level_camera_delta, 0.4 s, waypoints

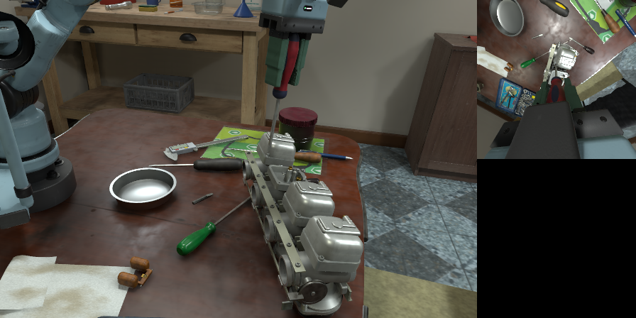R 76 162 581, -10 99 -5, 78 11 61, 31. Camera 424, 1 48 88, 100 -3 0

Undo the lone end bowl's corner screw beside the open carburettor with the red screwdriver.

R501495501492569497491
